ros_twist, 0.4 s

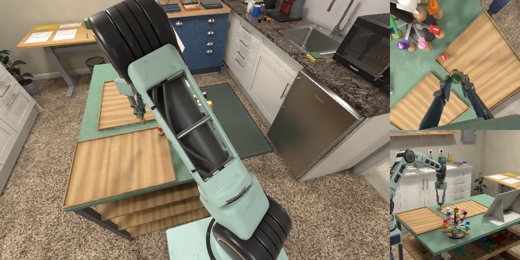R 573 202 187, 0 1 -100, -88 47 1, 24. Base. Head -15 50. Camera -5 115 703, 62 -17 -77, -26 -97 0

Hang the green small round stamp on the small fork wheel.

twist: {linear: {x: 0.066, y: -0.175, z: 0.062}, angular: {x: -0.01, y: 0.00, z: 0.01}}
gripper: {position: 0.021}
cmd_vel: {linear: {x: 0.000, y: 0.000}, angular: {z: 0.000}}
head: {pan: 0.00, tilt: 0.00}
